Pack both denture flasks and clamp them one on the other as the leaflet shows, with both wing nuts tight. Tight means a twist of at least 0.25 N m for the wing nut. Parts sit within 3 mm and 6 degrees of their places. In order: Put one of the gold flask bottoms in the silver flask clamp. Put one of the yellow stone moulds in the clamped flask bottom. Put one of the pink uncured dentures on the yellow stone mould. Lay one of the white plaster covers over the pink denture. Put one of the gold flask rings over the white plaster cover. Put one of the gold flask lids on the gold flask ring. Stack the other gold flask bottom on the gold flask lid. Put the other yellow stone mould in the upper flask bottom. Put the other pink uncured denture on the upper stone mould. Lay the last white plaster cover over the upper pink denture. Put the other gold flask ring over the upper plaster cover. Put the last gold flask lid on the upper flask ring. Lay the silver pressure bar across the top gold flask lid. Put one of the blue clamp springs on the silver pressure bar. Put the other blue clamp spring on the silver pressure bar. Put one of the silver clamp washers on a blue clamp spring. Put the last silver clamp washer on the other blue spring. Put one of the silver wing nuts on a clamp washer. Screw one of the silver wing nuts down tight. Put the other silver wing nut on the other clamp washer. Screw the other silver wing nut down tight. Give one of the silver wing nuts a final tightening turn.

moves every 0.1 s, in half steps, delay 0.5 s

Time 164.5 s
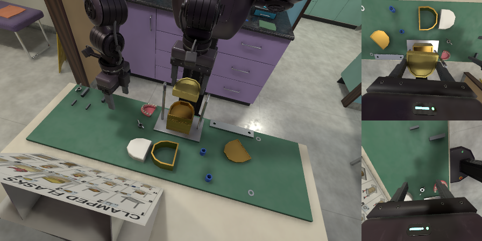C551 R462622367501600500536500593074e423522422 L518596359501600499404501527078e589503370

L502510501
L502508501
hold
L502500501
hold
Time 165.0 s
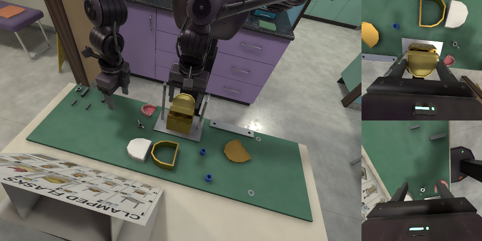C551 R462622366501600500536500593074e423522422 L518614361500600500403500523078e586513365

hold
hold
hold
L502500501
L502502501
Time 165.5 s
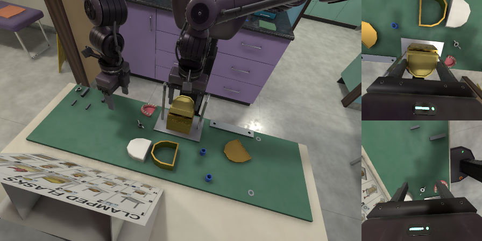C551 R462622366501600500536500593074e423522422 L518616361500600500403500523078e585514364

L503506503
L503508503
L503508503
L502506501
L502508501
L502508501
L502506501
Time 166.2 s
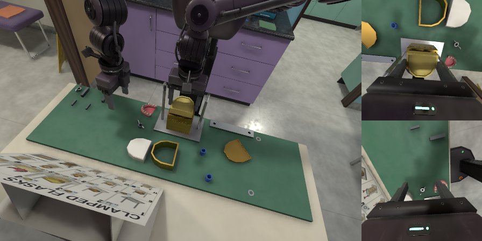C551 R462622366501600500536500593074e423522422 L518617361500600500403500523078e585515364

L502506501
L502508501
L502508501
hold
hold
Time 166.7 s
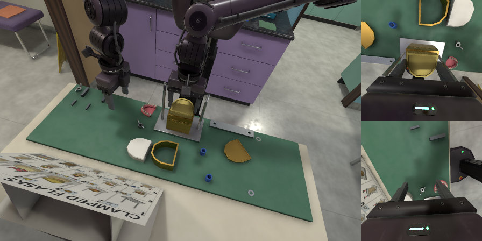C551 R462622367501600500536500593074e423522422 L518620361500600500403500523078e584517364

L502502501500498500514
L502502501500498500507
L503502503500500500500
hold
R507500504 L502490501
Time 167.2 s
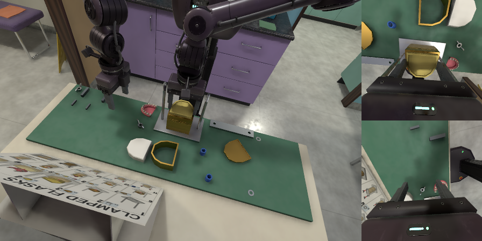C551 R462622367501600500536500593074e423522422 L518622361500600500403500523078e584518363

R516502508 L504474501
R533510517498500499500 L503446503
R553516524497500495500e505506488 L503414503
R573522530496500493500e508510482 L504388501500498500500
R589528538496502491500e512518474 L510374498500494500500e522436532
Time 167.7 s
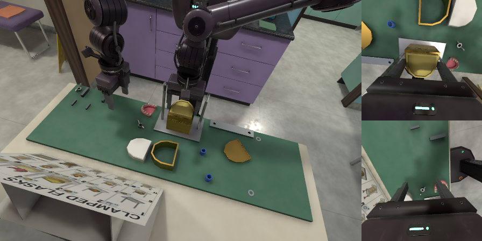C551 R462622366501600500536500593074e423522422 L517622361500600500403500522085e584518363

R588534540498500490500 L527394491500480500520e531440536
R570538534498500492500 L551434479500456500500e544454530
R548536521 L565478472500442500500e551484514
R525528508 L567512471500438500500e550512496
R507522502 L562534475502438500500e544528487
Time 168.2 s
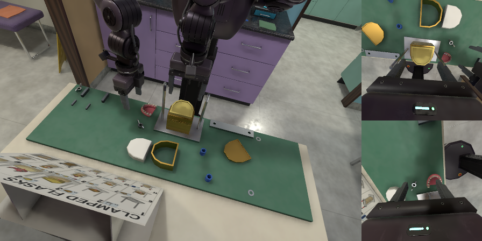C551 R476627372505600498536500593074e424524420 L518600361500600500402500521085e588509367

R500514500 L556542478502438500500
R499508502 L553548481500438500500
R499502504 L551552481498438499500
R501500504 L551554479500438498500
R500500502 L551554479500438500500e531536491
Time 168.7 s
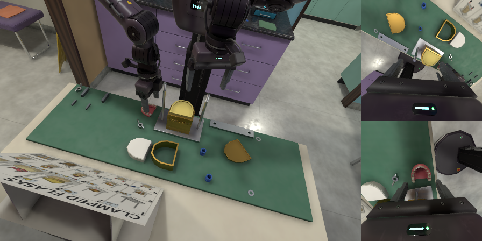C551 R490636378509600496537500593074e427530413 L532591354500600500403500475103e601500372

L551556479500438500500e532534494
L551554479500438500500
L551554479500438500500
L553554481498438500500
L553554481498438500500
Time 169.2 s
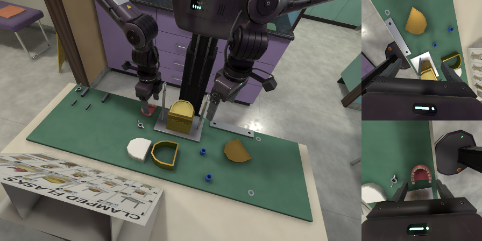C551 R489638378509599496537500593074e427531412 L547605348500600500435500424105e613511369

L551554481500438500500
L547556482500440500500
L543558481500446498500
L532552488500460498500
L515542494498478500500
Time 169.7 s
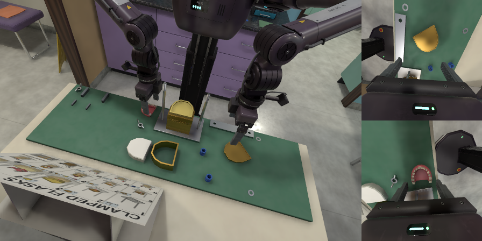C551 R489638378509599496537500593074e427531412 L561621341500600500490500400105e623521368

L504526499
L500510502
L499500502500500500500
L500498502
hold
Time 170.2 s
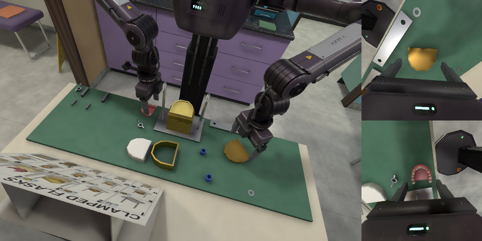C551 R490638378509599496537500593074e427531412 L572637336500600501538500407105e629532368

hold
L499498502
R497500503 L497498503
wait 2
R500498502
hold
R500500502
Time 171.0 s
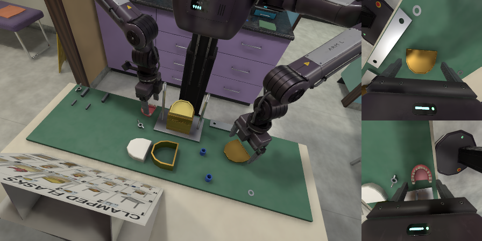C551 R490638378509599496537500593074e427531412 L572639336500600500540500408105e629534368

R499506502
R499514502
R499526502
R500532502500498498500
R500528502e496532499
R499518502498500500484e496532501
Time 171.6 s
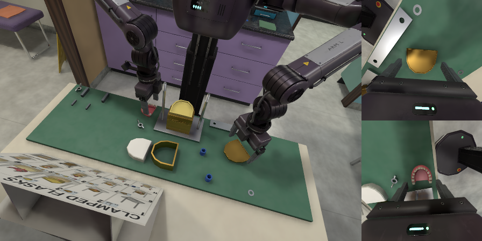C551 R489639378509599496537500593074e427531412 L572639336500600500539500408105e629534368

R499508502
hold
hold
L500498502
hold
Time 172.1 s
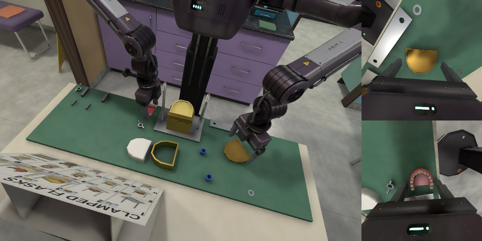C551 R489646378510599496536500593074e427536412 L572639336500600500539500408105e629534368

R499500502
R490498502500500500493
R479498505
R459498510
R444498514e466508545
R439498513e463514552
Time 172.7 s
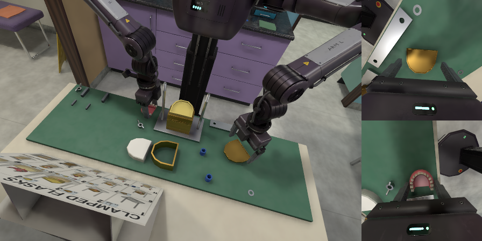C551 R489646378510599496536500593064e427538412 L572639336500600500539500408105e629534368

R443500512
R457502510
R475500506500500500514
R488500503
hold
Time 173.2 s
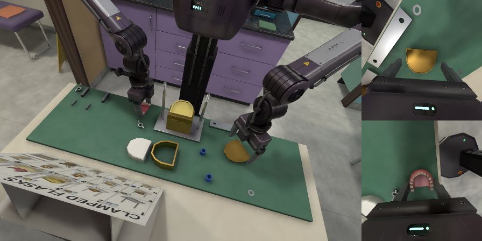C551 R481646380510599496536500593064e421539419 L572639336500600500539500408105e629534368

hold
hold
hold
R501496504
R501484504
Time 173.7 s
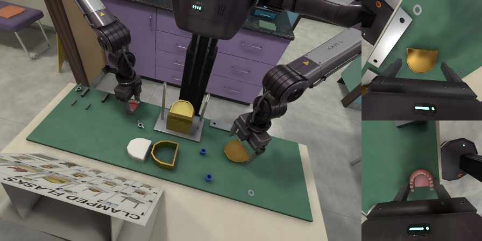C551 R471646381510599496536500593064e416540428 L572639336500600500539500408105e629534368

R500472502500496500500
R500474500498478500500
R500482502497458503500
R500488502495446505500
R500492500495440505505e502502493
